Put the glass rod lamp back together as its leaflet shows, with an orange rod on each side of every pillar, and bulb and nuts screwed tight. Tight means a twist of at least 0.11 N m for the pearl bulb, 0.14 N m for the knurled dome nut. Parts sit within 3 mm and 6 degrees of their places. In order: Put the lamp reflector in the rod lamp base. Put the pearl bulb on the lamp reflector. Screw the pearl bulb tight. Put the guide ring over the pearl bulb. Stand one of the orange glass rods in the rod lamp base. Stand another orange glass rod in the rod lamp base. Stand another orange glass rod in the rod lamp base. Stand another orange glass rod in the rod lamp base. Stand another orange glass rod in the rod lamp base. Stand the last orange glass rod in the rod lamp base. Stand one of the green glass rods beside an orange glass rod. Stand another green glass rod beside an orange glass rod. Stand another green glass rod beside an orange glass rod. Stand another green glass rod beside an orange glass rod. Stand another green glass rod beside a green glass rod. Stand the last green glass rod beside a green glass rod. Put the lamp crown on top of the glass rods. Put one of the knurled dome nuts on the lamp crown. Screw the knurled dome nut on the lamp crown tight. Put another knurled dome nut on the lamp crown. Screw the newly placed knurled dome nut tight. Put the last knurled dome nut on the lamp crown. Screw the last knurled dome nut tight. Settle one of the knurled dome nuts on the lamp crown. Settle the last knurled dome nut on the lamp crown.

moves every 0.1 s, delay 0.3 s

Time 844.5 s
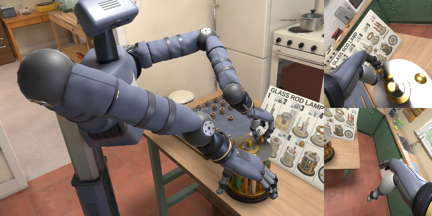C530 R534640384500600500600500496096t515488623i521606624m504606625r487607622l472604602e446548365 L575674479500600500400500492013t516470624i524442625m507442625r490457556l478458551e535598553

L499499501499518500500
L499499501499518500500
L499498501500519500500
L500498501500519500500
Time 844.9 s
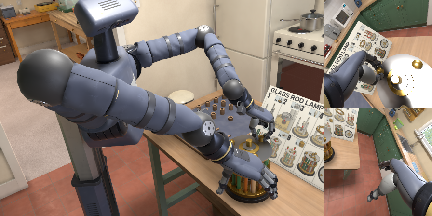C530 R534640384500600500600500496096t515488623i521606624m504606625r487607622l472604602e446548365 L574674479500600500402500520013t516470623i524442625m507441625r490457556l478458551e533597559

L500498501500519501500
L500498501500518501500
L500499501500518500500
L500499501500518500500
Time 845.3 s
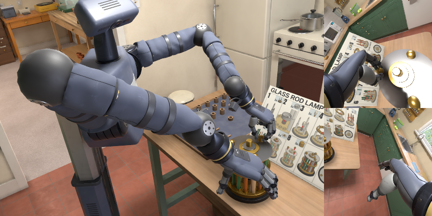C530 R534641384500600500600500496096t515488623i521606624m504606625r487607622l472604602e446548365 L574674479500600500412500547013t515470623i524442625m507441625r490457556l478458551e531596564

L500499501500517501500
L500499501499515501500
L500499501499512500500
L500499500500508500500
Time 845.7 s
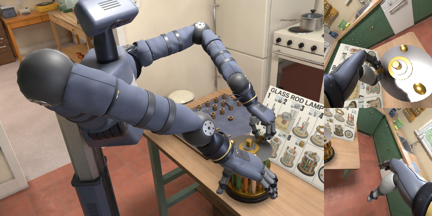C530 R534640384500600500600500496096t515488623i521606624m504606625r487607622l472604602e446548365 L574674479500600501428500570013t515470623i524442625m507441625r490457556l478458551e530595566

L500499500500506500500
hold
hold
hold
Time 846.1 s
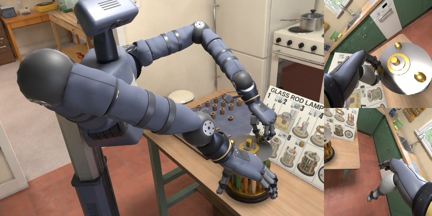C530 R534640384500600500600500496096t515488623i521606624m504606625r487607622l472604602e446548365 L574674479501600500441500580013t515470623i524442625m507441625r490457556l478458551e530595567

Lt500493498i499503499m500505498
Lt500499500i500500501m500501500
Lt500501500i500498500m500498500
Lt500502500i500497500m500497500
Lt500503499i500496499m500496499
Lt500506500i500491500m500491500r500501502l500501501
Lr501503503l501503503
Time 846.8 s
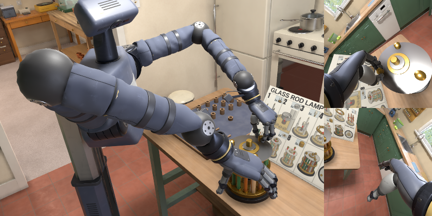C530 R534640384500600500600500496096t515488623i521606624m504606625r487607622l472604602e446548365 L574674479501600500442501581016t515472624i524441626m507440626r490457556l478458551e530595567

Lt500502501m500495500r500502506l501502505
Lt500499501i499498500r500501504
Lr500500503l500500503
Lr500500502l500499503
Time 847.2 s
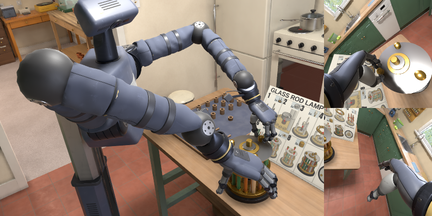C530 R534640384500600500600500496096t515488623i521606624m504606625r487607622l472604602e446548365 L575674479501600500442501581030t515477624i524432625m507431625r490460558l479461553e530595567

Lr500500502l500500504
Lr500500502l500500502
L500499500500499500500r500500502l500500501
L500499500500496500500r500500502l500500501e500494497
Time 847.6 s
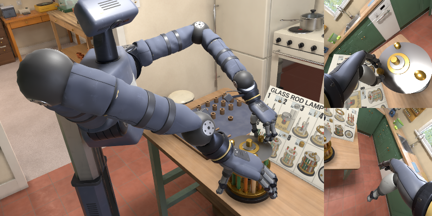C530 R534640384500600500600500496096t515488623i521606624m504606625r487607622l472604602e446548365 L574674479500600500442501581029t515476624i523431625m507431625r490460563l479461557e530595567

L500500500500493500500r500500502
L500500500500490500500
L500501501501487501500
L499500501500484501500
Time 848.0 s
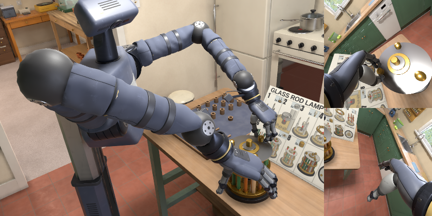C530 R534640384500600500600500496096t515488623i521606624m504606625r487607622l472604602e446548365 L574674479500600500439501579029t515475624i523431625m507431625r490460565l478461559e530594566

L500499500500482500500
L501499500500481499500
L500499499500482500500
L499500500500481500500
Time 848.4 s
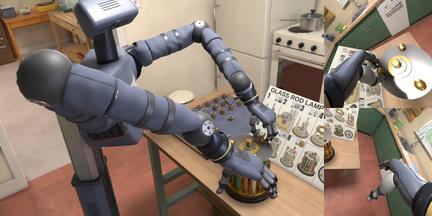C530 R534640384500600500600500496096t515488623i521606624m504606625r487607622l472604602e446548365 L574674479499600500426500567029t515475624i523431625m507431625r490460566l478461560e530594565

L499500500500481500500
L500500500500481500500
L500500500501481500500
L500500500501481500500
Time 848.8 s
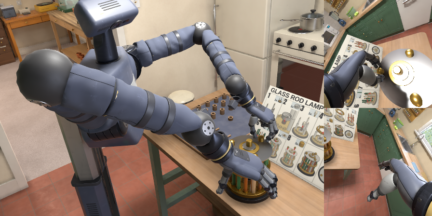C530 R534640384500600500600500496096t515488623i521606624m504606625r487607622l472604602e446548365 L574674479500600500408500540029t515475624i523431625m507431625r490460566l478461560e532596562

L500500500500482500500
L500500500500482500500e503499484
L500500500500481500500
L500500501501481500500
